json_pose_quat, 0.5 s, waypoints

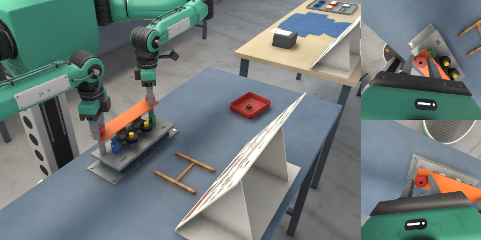R 457 -151 142, 1 0 -100, -51 86 0, 39. L 456 86 141, 1 0 -100, 66 -75 0, 39. Base. Camera 1102 -624 713, -48 66 -57, 81 59 -1
{"right": {"position": [0.457, -0.151, 0.142], "rotation": [0.002, -0.264, 0.965, -0.001], "gripper": 0.039}, "left": {"position": [0.456, 0.086, 0.141], "rotation": [0.000, 0.935, 0.353, 0.004], "gripper": 0.039}, "base": [0.000, 0.000, 0.000]}

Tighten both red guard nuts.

{"right": {"position": [0.456, -0.151, 0.142], "rotation": [0.003, -0.734, 0.680, -0.002]}, "left": {"position": [0.455, 0.086, 0.141], "rotation": [0.004, 0.608, 0.794, 0.001]}}
